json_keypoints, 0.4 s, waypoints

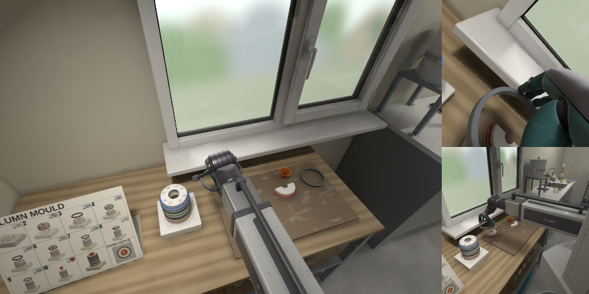R 527 452 208, 7 -8 -99, 75 66 0, 93, tips 16 -19 117, 21 109 117, 4 110 121, -13 107 119, -29 99 100. Base. Camera 30 206 883, 68 30 -68, 40 -92 0
{"arm": {"points": [519.3, 461.9, 326.9, 484.8, 414.7, 207.8, 569.6, 489.5, 207.3], "thumb": [16.3, -19.0, 117.5], "index": [21.4, 108.7, 116.9], "middle": [4.1, 110.3, 121.1], "ring": [-12.8, 107.2, 119.0], "little": [-28.7, 99.2, 99.8]}, "base": [0.0, 0.0, 0.000]}

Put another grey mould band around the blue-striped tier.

{"arm": {"points": [452.8, 534.4, 333.9, 423.9, 484.0, 214.6, 500.3, 567.3, 214.4], "thumb": [14.0, -17.4, 117.7], "index": [20.6, 103.9, 118.4], "middle": [4.0, 105.7, 121.9], "ring": [-11.8, 104.5, 119.7], "little": [-28.7, 99.3, 100.0]}, "base": [-0.1, 0.0, 0.000]}
